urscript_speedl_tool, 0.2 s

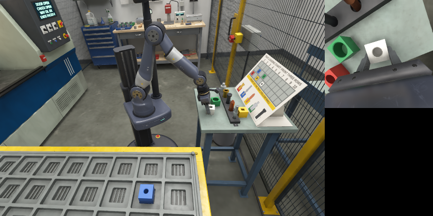R 247 649 803, 30 95 -7, -26 1 -97, 50. Base. Camera 678, -5 61 79, 100 8 0

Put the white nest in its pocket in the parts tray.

speedl(in_tool([0.016, -0.002, -0.046, 0.00, 0.00, 0.00]), a=5)
rq_move(163)
set_base([0.000, 0.000, 0.00])
